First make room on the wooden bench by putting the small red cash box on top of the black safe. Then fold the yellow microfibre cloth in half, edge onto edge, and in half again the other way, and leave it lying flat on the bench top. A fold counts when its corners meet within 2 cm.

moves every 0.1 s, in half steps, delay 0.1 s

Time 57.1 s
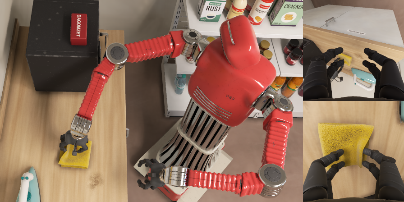C559 R458888411479598500402479500046t518469646i518531646m482531646r482468646e503814485 L539866375453582532502537407051t518533647i518467646m482467647r482533647e648804351

R446490505
R455472520
R468450538
R483430555
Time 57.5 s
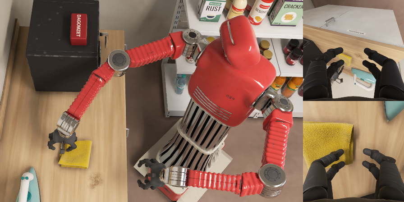C559 R446885414479598501402479500046t518469646i518531646m482531646r482468646e504814482 L539866375453582532502537407051t518533647i518467646m482467647r482533647e648804351

R493426560
R495436550e487460553
R498454536e494470540
R501476520
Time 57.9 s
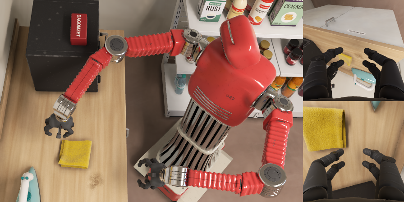C559 R444872424479598500402479500046t518469646i518531646m482531646r482468646e501807492 L539866375453582532501537407051t518533647i518467646m482467647r482533647e648804351

R502490508
hold
hold
hold
